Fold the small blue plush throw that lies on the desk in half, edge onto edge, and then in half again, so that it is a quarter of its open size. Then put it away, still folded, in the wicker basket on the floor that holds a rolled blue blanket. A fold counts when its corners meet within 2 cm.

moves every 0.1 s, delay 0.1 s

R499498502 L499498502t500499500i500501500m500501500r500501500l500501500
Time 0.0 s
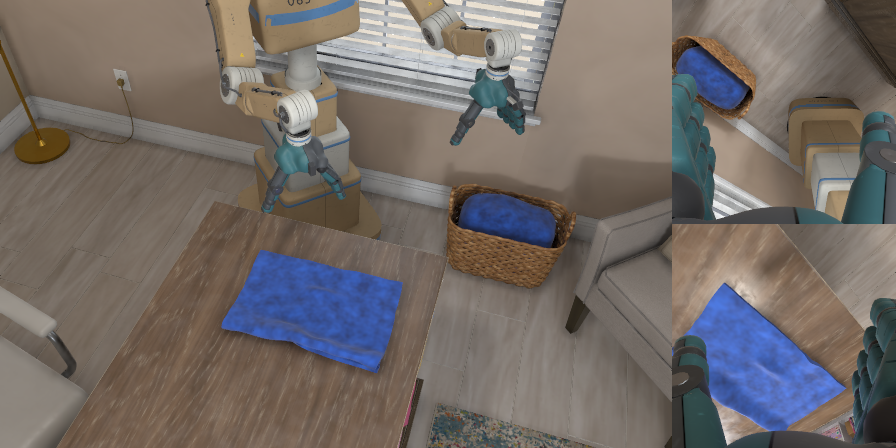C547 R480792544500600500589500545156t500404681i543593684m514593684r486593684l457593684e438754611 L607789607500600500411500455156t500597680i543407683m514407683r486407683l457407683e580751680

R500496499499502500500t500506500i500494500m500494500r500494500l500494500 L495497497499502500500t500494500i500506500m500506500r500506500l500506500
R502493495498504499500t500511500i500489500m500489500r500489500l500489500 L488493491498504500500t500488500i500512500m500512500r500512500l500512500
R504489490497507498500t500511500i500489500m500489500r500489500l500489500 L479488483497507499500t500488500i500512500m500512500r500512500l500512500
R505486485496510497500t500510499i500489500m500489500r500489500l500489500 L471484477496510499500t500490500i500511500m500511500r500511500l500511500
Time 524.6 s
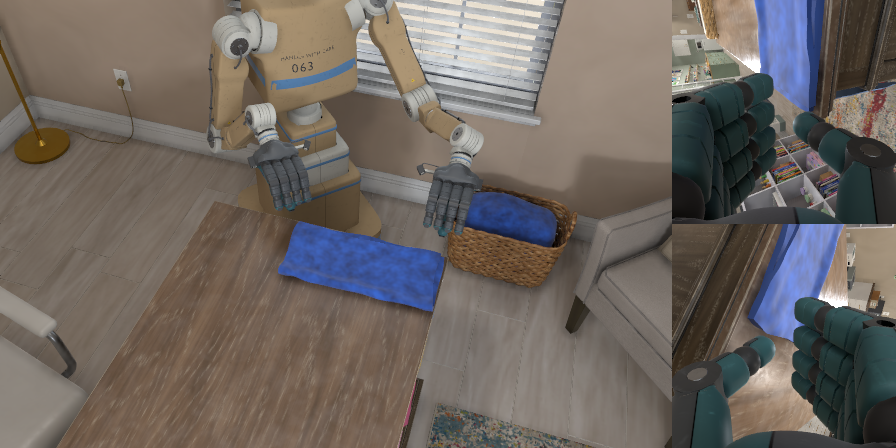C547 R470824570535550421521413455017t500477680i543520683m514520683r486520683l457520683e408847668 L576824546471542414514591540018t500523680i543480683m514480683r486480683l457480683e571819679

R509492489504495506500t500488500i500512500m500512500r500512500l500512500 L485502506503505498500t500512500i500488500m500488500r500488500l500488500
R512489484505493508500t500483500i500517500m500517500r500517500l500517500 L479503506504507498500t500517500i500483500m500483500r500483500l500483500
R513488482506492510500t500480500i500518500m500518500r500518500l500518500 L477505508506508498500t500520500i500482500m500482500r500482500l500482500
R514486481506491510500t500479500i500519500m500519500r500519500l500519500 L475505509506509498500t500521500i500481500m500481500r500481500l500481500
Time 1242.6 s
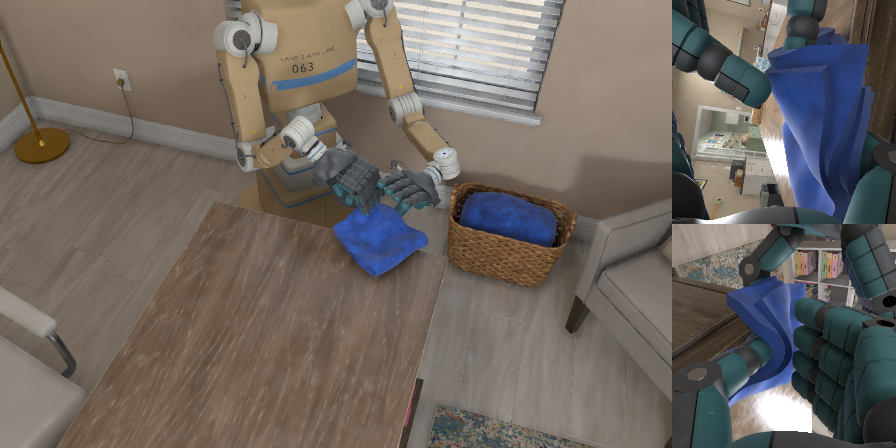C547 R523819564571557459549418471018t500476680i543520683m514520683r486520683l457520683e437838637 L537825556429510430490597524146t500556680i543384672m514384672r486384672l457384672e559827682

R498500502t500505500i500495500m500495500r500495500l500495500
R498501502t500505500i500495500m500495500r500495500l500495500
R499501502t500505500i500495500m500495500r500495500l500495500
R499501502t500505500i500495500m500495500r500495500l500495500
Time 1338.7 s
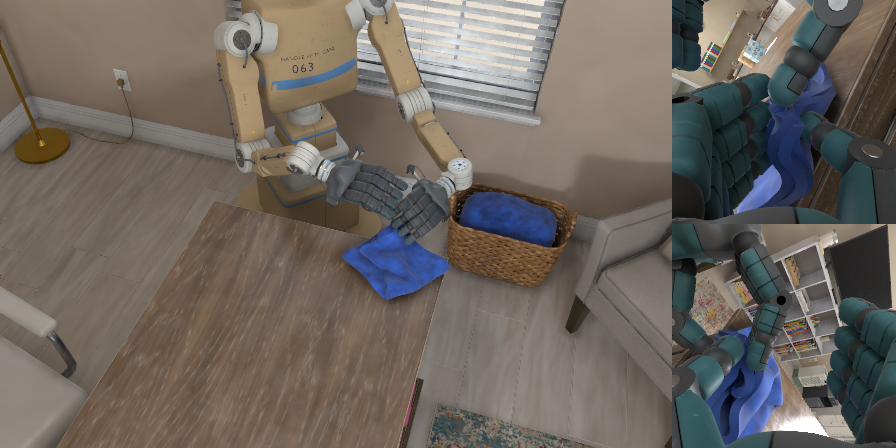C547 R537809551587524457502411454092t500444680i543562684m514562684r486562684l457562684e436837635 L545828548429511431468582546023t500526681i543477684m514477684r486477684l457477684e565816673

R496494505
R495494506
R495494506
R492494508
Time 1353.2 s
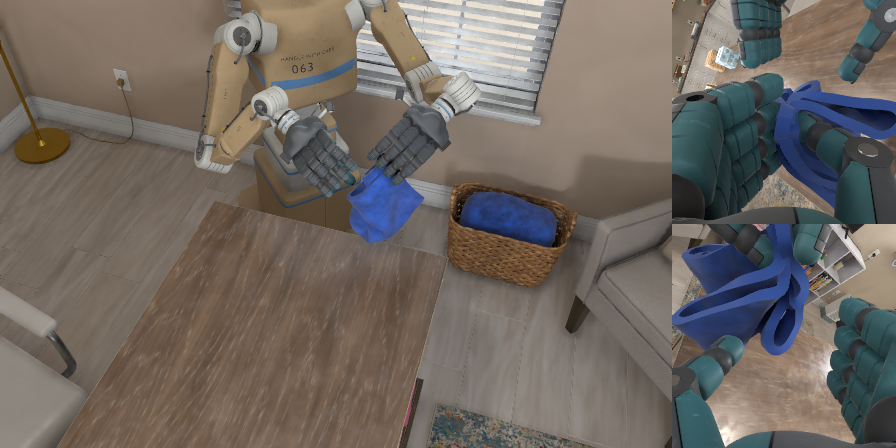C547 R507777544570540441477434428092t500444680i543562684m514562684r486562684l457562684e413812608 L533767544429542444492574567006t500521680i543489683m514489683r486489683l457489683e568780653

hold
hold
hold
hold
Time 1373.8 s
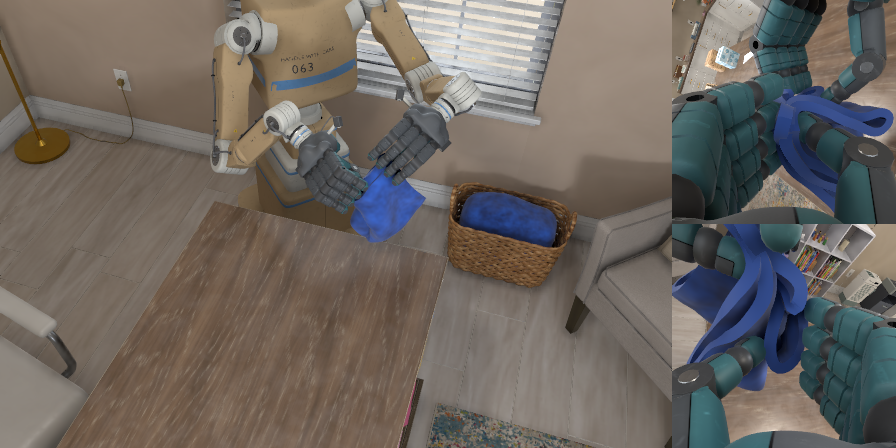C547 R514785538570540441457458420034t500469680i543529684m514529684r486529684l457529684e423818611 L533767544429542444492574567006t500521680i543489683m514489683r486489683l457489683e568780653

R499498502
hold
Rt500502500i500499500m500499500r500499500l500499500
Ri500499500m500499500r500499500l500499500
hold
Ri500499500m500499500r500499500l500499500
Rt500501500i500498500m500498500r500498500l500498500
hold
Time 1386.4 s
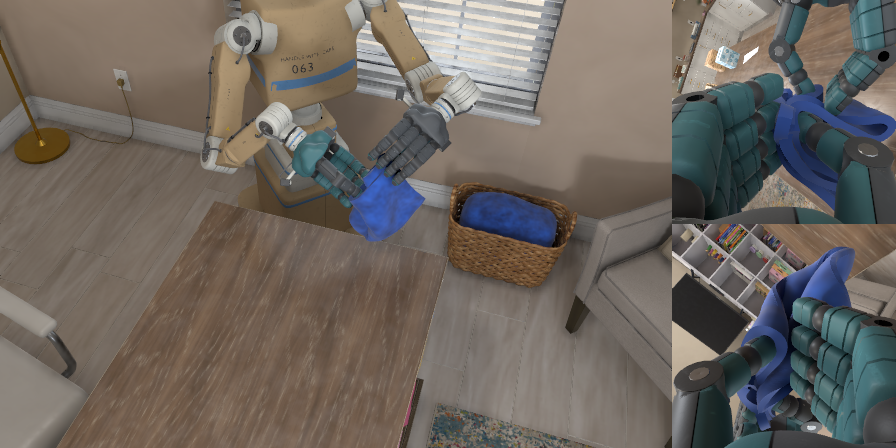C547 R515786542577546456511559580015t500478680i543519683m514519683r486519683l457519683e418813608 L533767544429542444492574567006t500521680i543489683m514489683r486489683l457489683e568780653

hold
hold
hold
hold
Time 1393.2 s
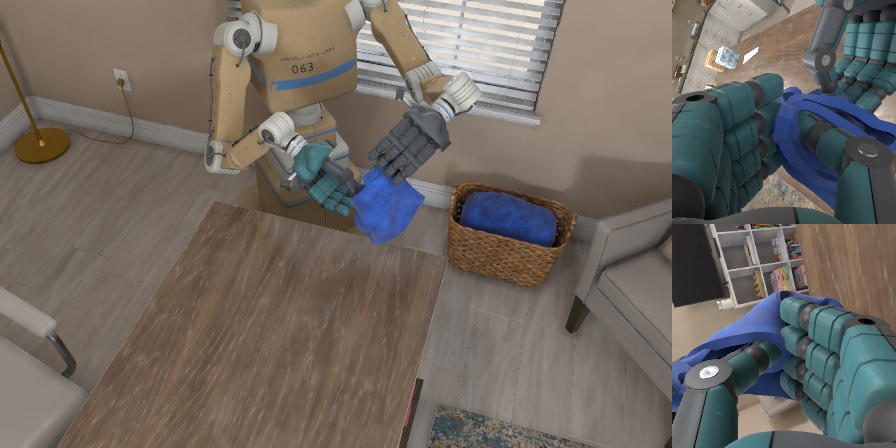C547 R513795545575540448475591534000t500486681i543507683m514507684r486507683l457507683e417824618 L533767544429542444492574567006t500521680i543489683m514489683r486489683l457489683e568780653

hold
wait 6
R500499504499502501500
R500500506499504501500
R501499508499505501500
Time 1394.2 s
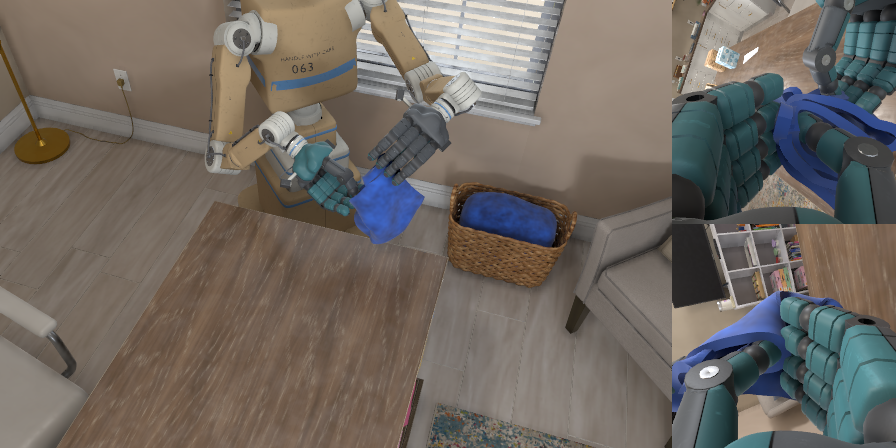C547 R513795545574540446475591534000t500486681i543507683m514507684r486507683l457507683e419826619 L533767544429542444492574567006t500521680i543489683m514489683r486489683l457489683e568780653

R501499508499506501500
R501499507499506501500
R501500507500505501500
R501500507499505501500
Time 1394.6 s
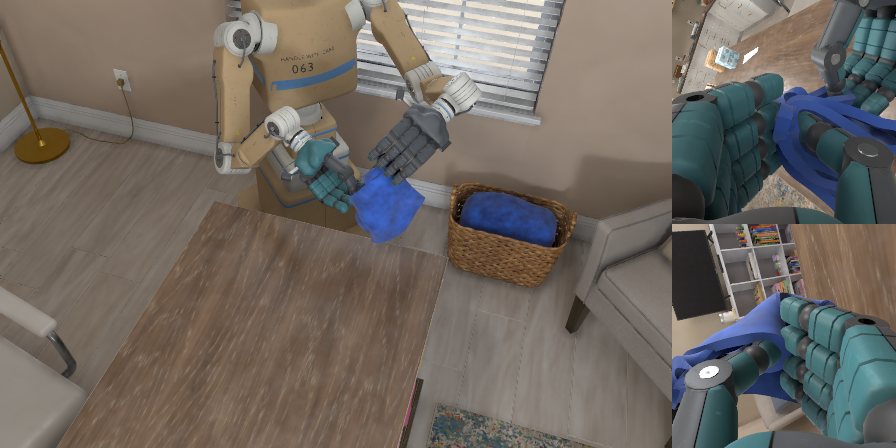C547 R513796548569541440477591535000t500486681i543507683m514507683r486507683l457507683e426829623 L533767544429542444492574567006t500521680i543489683m514489683r486489683l457489683e568780653

R501500507499506501500
R501500507499506501500
R501499507499505501500
R501500507500505501500 Lt500486495
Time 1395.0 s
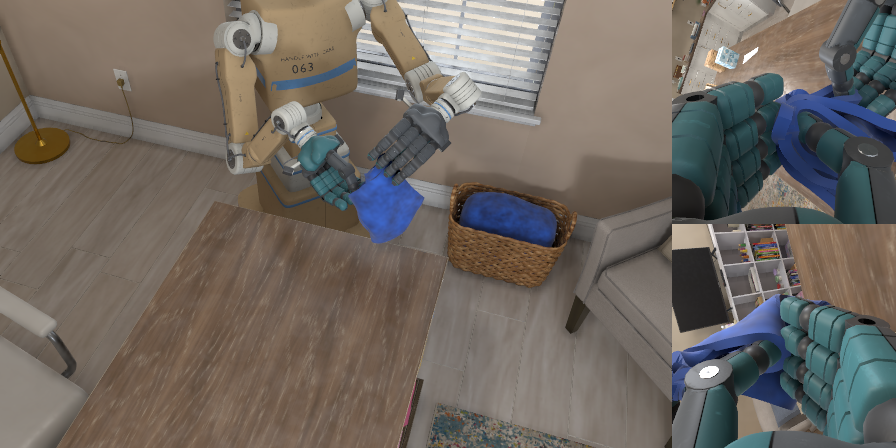C547 R513797550563541434479591536000t500486681i543507683m514507683r486507683l457507683e434833629 L533767544429542444492574567006t500521680i543489683m514489683r486489683l457489683e568780653

R501500507500505501500
hold
R500499503
R499499502500501500500 L500498502
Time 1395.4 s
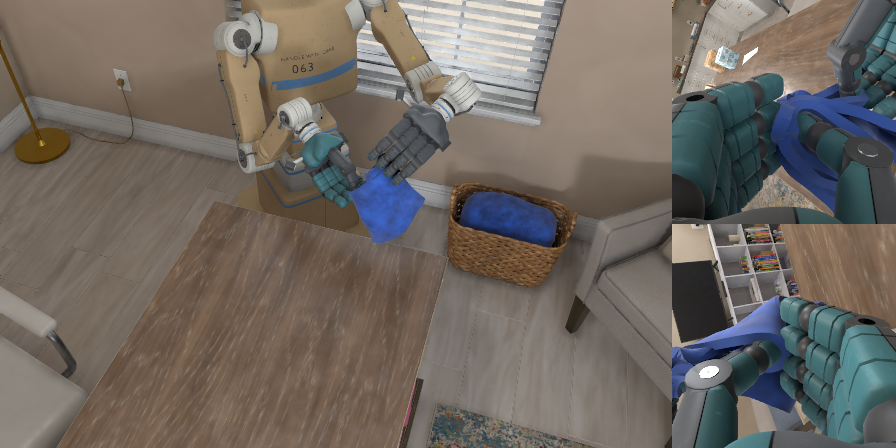C547 R514797552559541431480591536000t500486681i543507683m514507683r486507683l457507683e439835632 L533768544429543444492574567006t500521680i543489683m514489683r486489683l457489683e568780653

hold
hold
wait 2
R500498501
hold
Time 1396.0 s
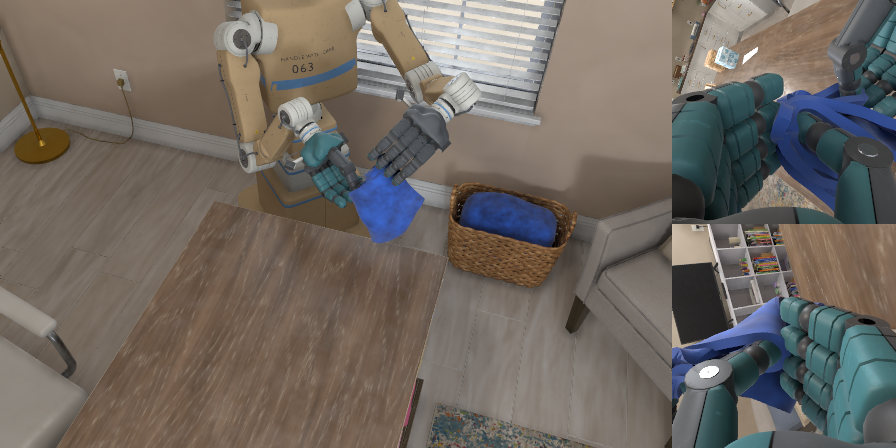C547 R514797552559541430480591537000t500486681i543507683m514507683r486507683l457507683e440835633 L533768544429543444492574567006t500521680i543489683m514489683r486489683l457489683e568780653

hold
R501497502
R502495501500500499500
R503494501
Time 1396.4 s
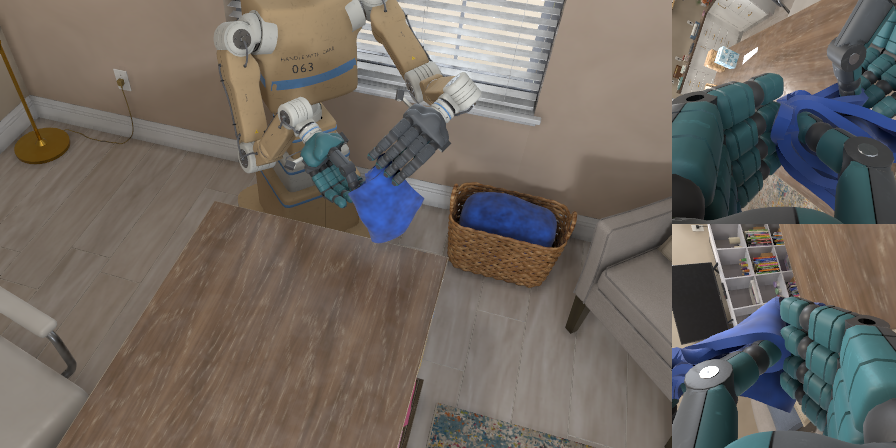C547 R514797552559541430480591537000t500486681i543507683m514507683r486507683l457507683e440834632 L533768544429543444492574567006t500521680i543489683m514489683r486489683l457489683e568780653

R503494501501501499500
R502494501
hold
hold
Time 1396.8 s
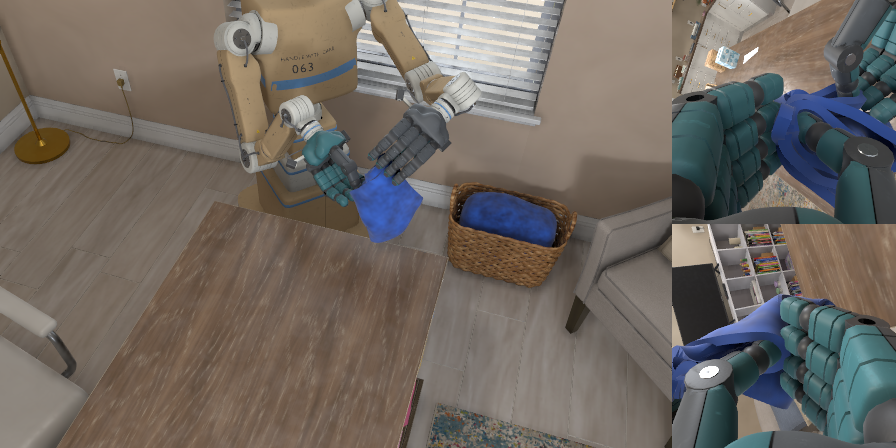C547 R515795551559541430481591538000t500486681i543507683m514507683r486507683l457507683e441833631 L534767544429542444492574567006t500521680i543489683m514489683r486489683l457489683e568780653

hold
hold
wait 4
R500499501501500499500
R500499500502500497500t500510496i500498499m500498499r500498499l500498499
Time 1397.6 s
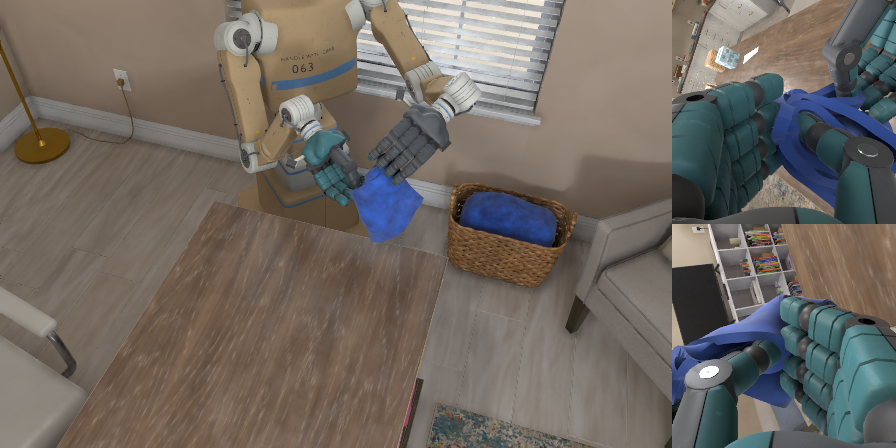C547 R515795551559541430482591538000t500486681i543507683m514507683r486507683l457507683e441833631 L533768544429542444492574567006t500521680i543489683m514489683r486489683l457489683e568780653

R500499500502501497500t500501498i500505500m500505500r500505500l500505500
R499499500503501497500t500493499i500511500m500511500r500511500l500511500
R500499500503501497500t500491499i500511500m500512500r500512500l500511500
R500499500502501497500t500490500m500510500
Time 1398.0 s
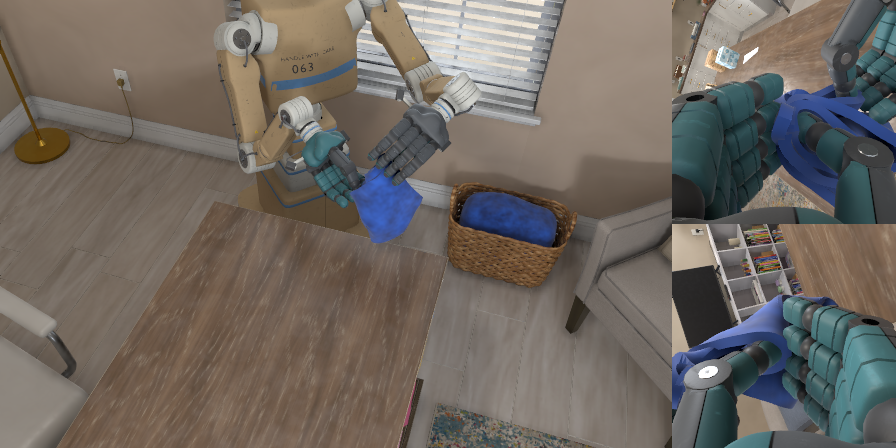C547 R514795551560541431486590542004t500484680i543514684m514514684r486514684l457514684e439833630 L533768544429542444492574567006t500521680i543489683m514489683r486489683l457489683e568780653

R500499501502500497500t500494500m500504500r500504500
R500499501503500497500t500497500
R500497499504500496500
R500495498505500495500
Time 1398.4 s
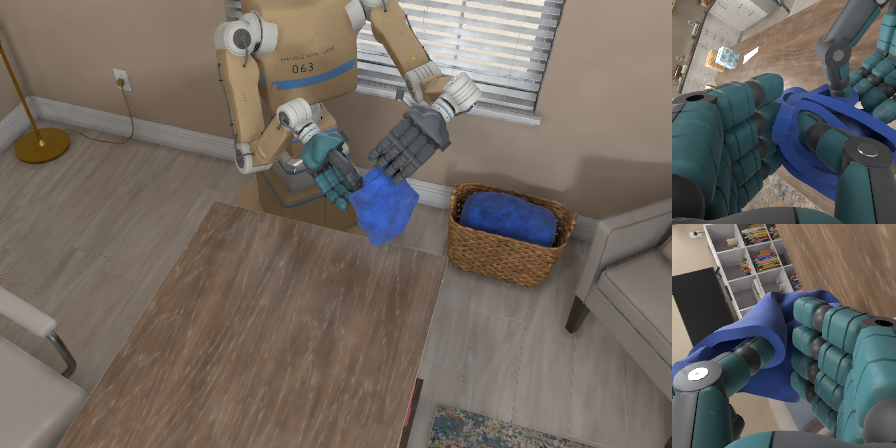C547 R515796550561541433491588546017t500477680i543520684m514520684r486520684l457520684e436832628 L533768544429542444492574567006t500521680i543489683m514489683r486489683l457489683e568780653

R500495498506500495500
R500495498506500496500
R500495498505500496500
R500495498505500495500
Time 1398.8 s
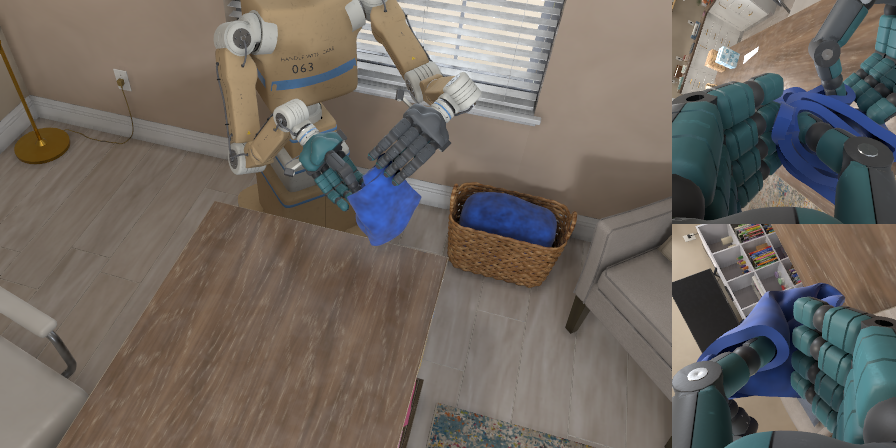C547 R515795549564543436497584554017t500477680i543520684m514520684r486520684l457520684e432829623 L533768544429542444492574567006t500521680i543489683m514489683r486489683l457489683e568780653

R500495498506499495500
R500495498506499496500
R500495498506500496500
R501495499505500496500
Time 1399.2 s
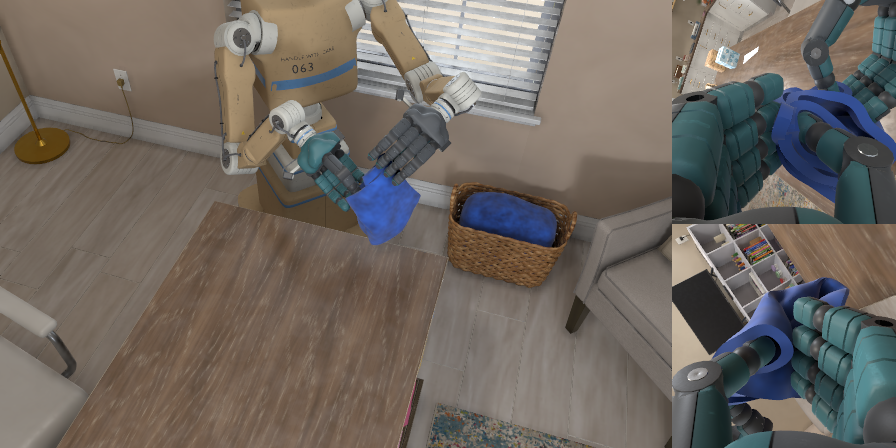C547 R515793547568543441503579561017t500477680i543520684m514520684r486520684l457520684e427826619 L533768544429542444492574567006t500521680i543489683m514489683r486489683l457489683e568780653

R501496500503500498500
hold
hold
hold
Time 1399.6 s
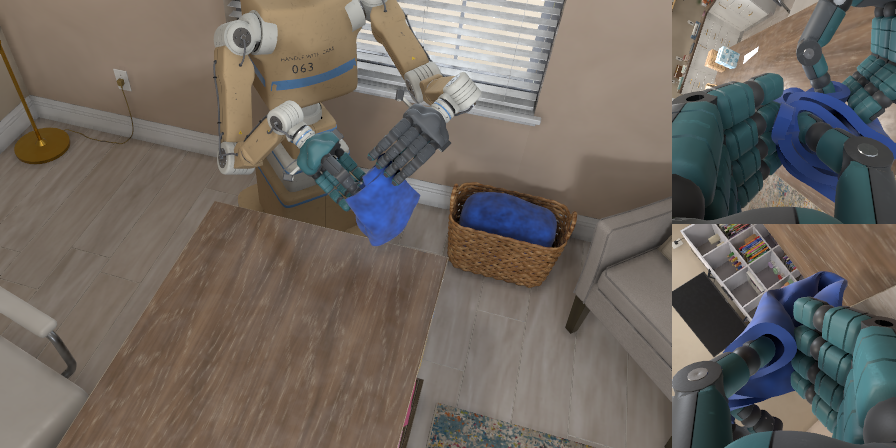C547 R515793547569544442505576564017t500477680i543520684m514520684r486520684l457520684e426825618 L533768544429542444492574567006t500521680i543489683m514489683r486489683l457489683e568780653

hold
hold
hold
hold
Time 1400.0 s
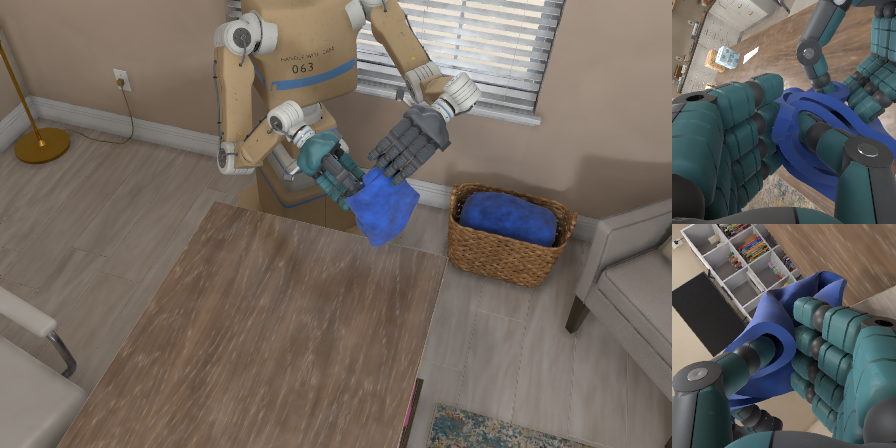C547 R515793547569544442505576564017t500477680i543520684m514520684r486520684l457520684e426825618 L533768544429542444492574567006t500521680i543489683m514489683r486489683l457489683e568780653

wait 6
R498496502501500499500
R497494503503500498500
R496493503504501498500
R497492502503501498500
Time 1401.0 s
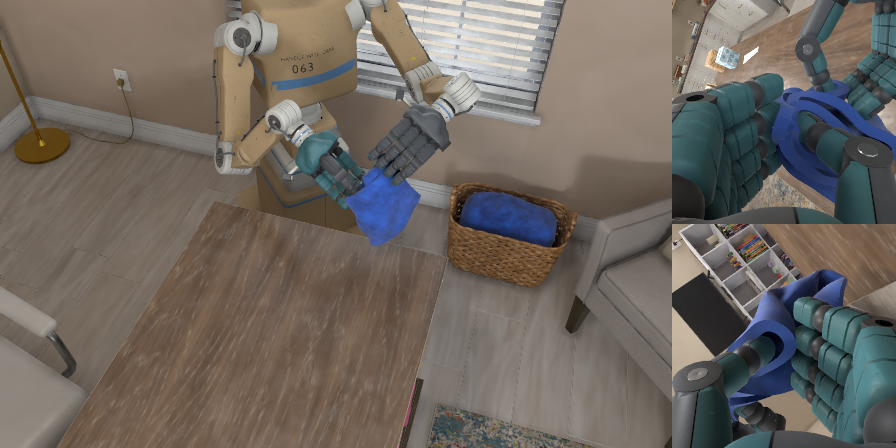C547 R514791547569545443507574567017t500477680i543520684m514520684r486520684l457520684e424823616 L533768544429542444492574567006t500521680i543489683m514489683r486489683l457489683e568780653

R497492502503501498500
R496493503504501498500
R496493503504501498500
R496493502503501498500
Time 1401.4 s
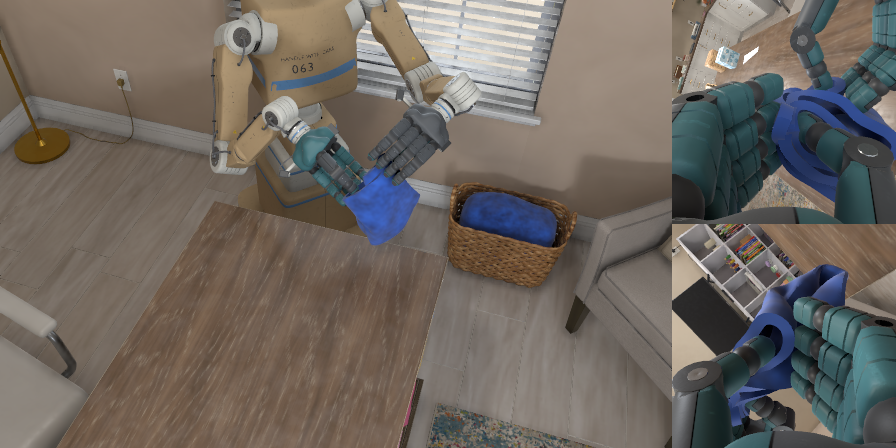C547 R512789548570545445511570571017t500477680i543520684m514520684r486520684l457520684e421821614 L533768544429542444492574567006t500521680i543489683m514489683r486489683l457489683e568780653

R496493502503501497500
R496492502504501497500
R496492502505502497500
R495491501505502497500
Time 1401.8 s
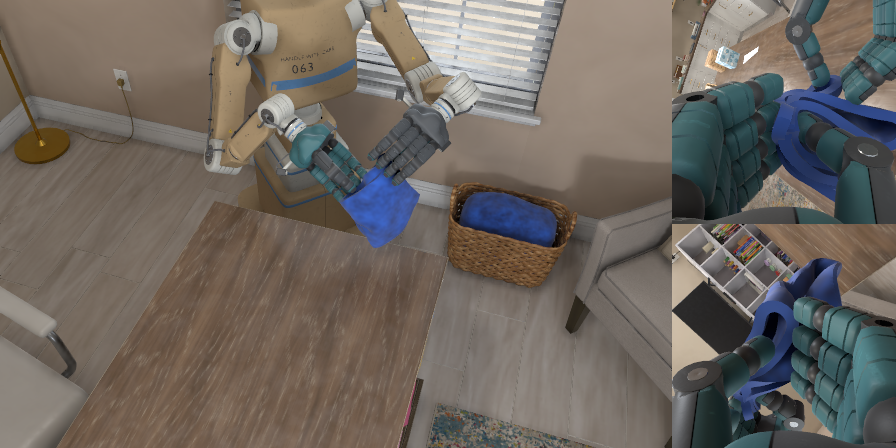C547 R510786548571546446516564575017t500477680i543520684m514520684r486520684l457520684e417818612 L533768544429542444492574567006t500521680i543489683m514489683r486489683l457489683e568780653

R496491502505502497500
R495492501504502497500
R496492502504502497500
R495492501505502497500
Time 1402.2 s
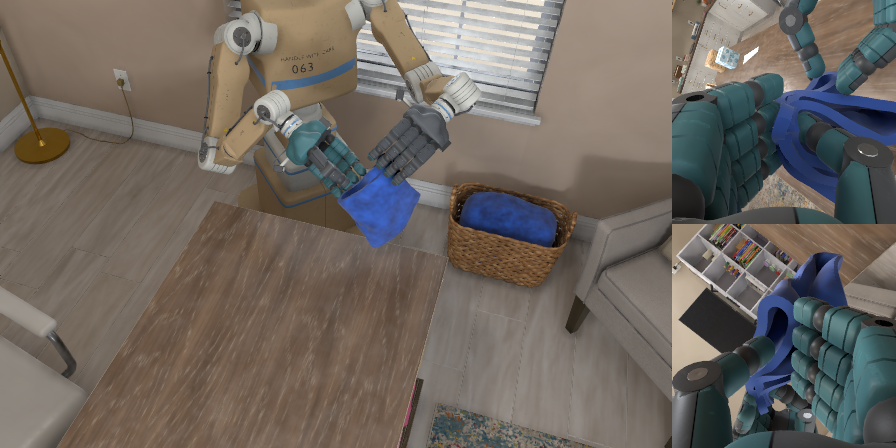C547 R508784548571546447521558579017t500477680i543520684m514520684r486520684l457520684e414814609 L533768544429542444492574567006t500521680i543489683m514489683r486489683l457489683e568780653

R495491502505502497500
R495492501504502498500
R498494502502501499500
hold
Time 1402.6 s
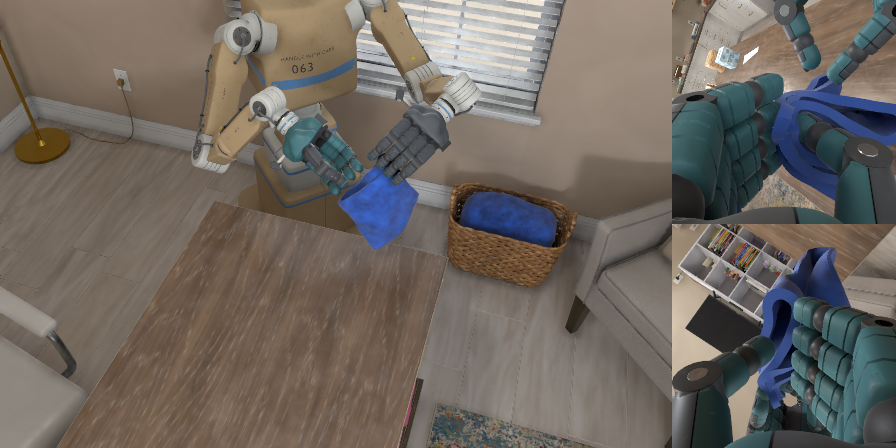C547 R506781548571547448525552582017t500477680i543520684m514520684r486520684l457520684e411811608 L533768544429542444492574567006t500521680i543489683m514489683r486489683l457489683e568780653

hold
hold
hold
hold
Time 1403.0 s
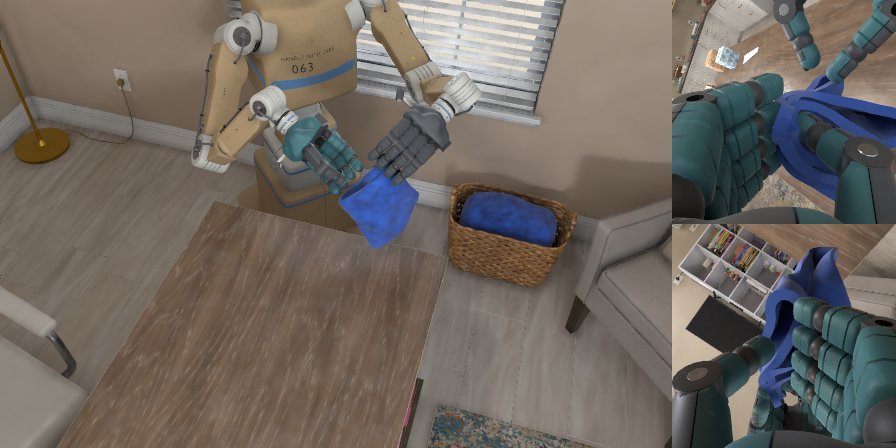C547 R506781548571547448525552581017t500477680i543520684m514520684r486520684l457520684e411811608 L533768544429542444492574567006t500521680i543489683m514489683r486489683l457489683e568780653

hold
R500498501
hold
hold
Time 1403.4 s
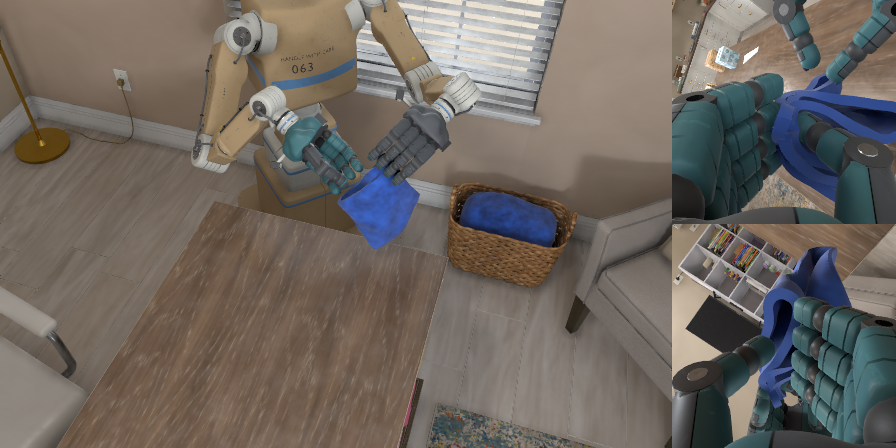C547 R506781548571547448525552581017t500477680i543520684m514520684r486520684l457520684e411811608 L533768544429542444492574567006t500521680i543489683m514489683r486489683l457489683e568780653

hold
hold
hold
hold
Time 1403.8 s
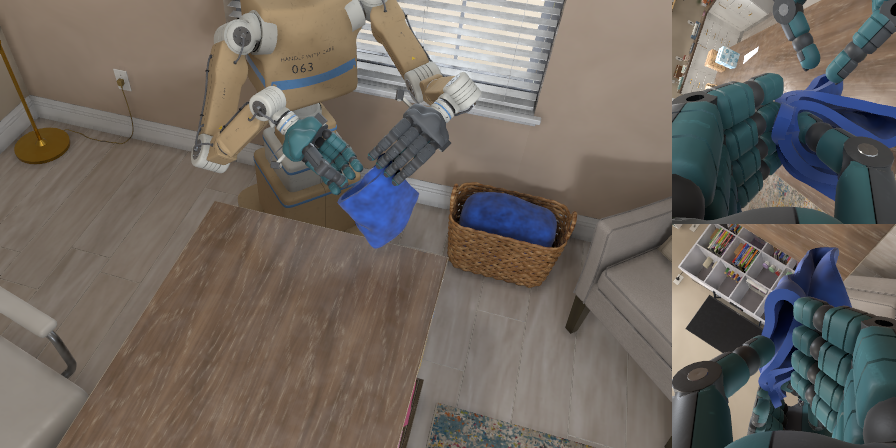C547 R506781548571547448525552581017t500477680i543520684m514520684r486520684l457520684e411811608 L533768544429542444492574567006t500521680i543489683m514489683r486489683l457489683e568780653

hold
hold
R491491502501503497500 L511498504503496501500
R481485503503507494500 L522499506506492501500
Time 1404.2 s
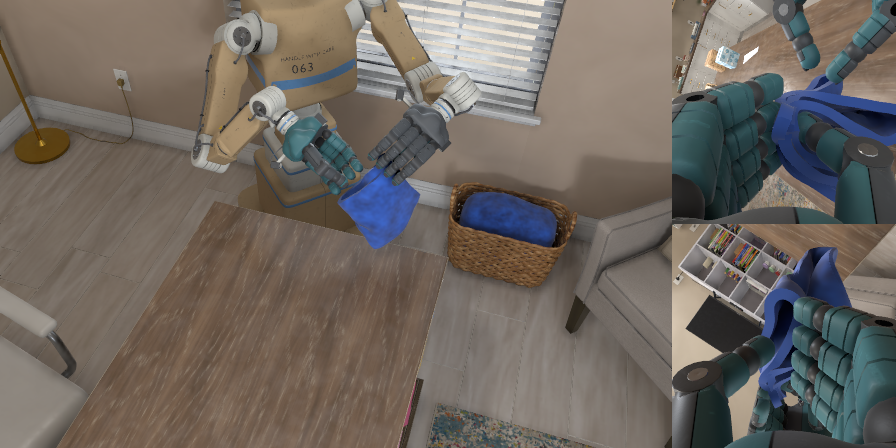C547 R505780548571546447527551581017t500477680i543520684m514520684r486520684l457520684e409810607 L535768544430543443490573568006t500521680i543489683m514489683r486489683l457489683e569780653

R477482503503508493500 L526499508507491502500
R478483502503508493500 L526499507507491502500
R478483502503508493500 L526499506507490502500
R478483502503507493500 L526499506507490502500
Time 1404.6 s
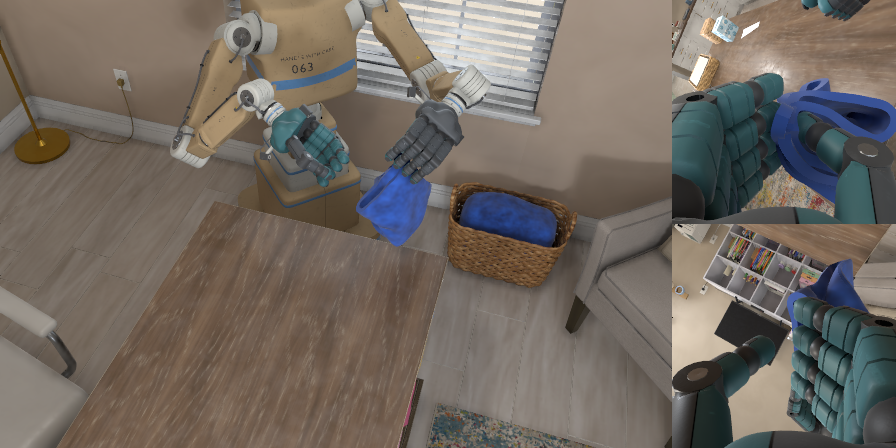C547 R495773549569541441542543579017t500477680i543520684m514520684r486520684l457520684e394802607 L547768546437548438478565573006t500521680i543489683m514489683r486489683l457489683e574780656

R478483502502507493500 L526500506507490503500
R478482501502508493500 L526500507507490503500
R480481498502508493500 L525500507507490503500
R483480493501509493500 L526499507507490503500
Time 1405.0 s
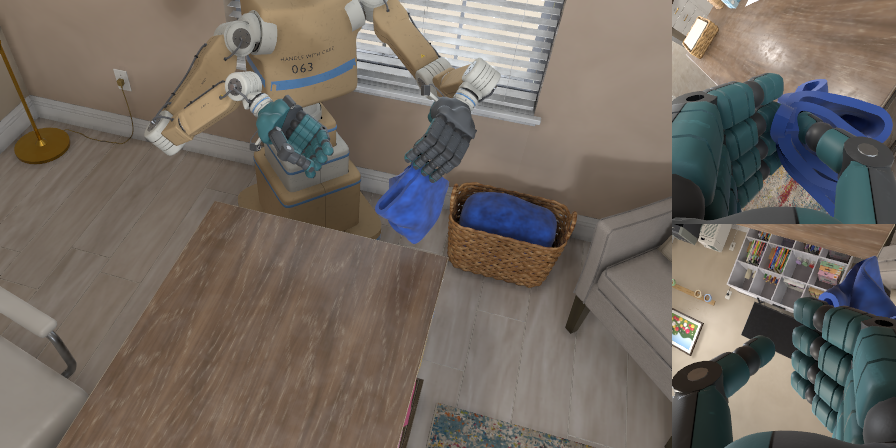C547 R485766548566537434556535575017t500477680i543520684m514520684r486520684l457520684e378790610 L558769548445552435464555575006t500521680i543489683m514489683r486489683l457489683e578780659

R484480490500509493500 L526500506507490503500
R484479489499509492500 L527500507506490503500
R483479489499509492500 L529501511506489503500
R482479490500509492500 L532502515506488503500
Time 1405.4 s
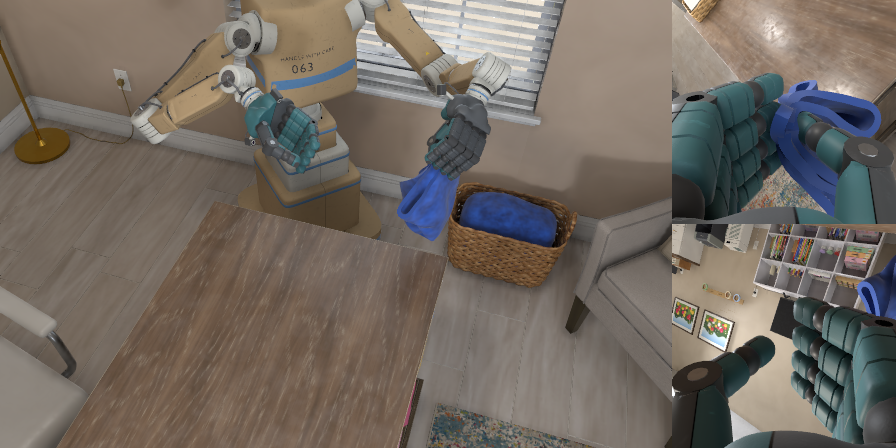C547 R478758543560529426569528567017t500477680i543520684m514520684r486520684l457520684e372782611 L570770550453557432450546573006t500521680i543489683m514489683r486489683l457489683e583779662

R483479490499510492500 L534503516506488503500
R483479490499510493500 L535503516506488504500
R482479489499509493500 L535504516505488504500
R482479489498509492500 L534503516505488504500
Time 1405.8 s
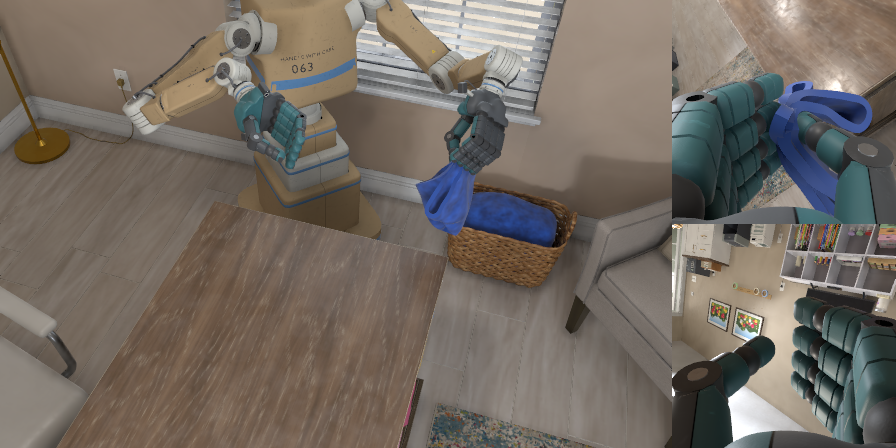C547 R471749537552523418580519556017t500477680i543520684m514520684r486520684l457520684e368775613 L586772557462561430435537566005t500520680i543489683m514489683r486489683l457489683e590780667

R482479490498509492500 L534503517505487504500
R482479490498508492500 L534503517505487504500
R482479490498508492500 L534504516505488504500
R482479490498509492500 L534503516505488505500
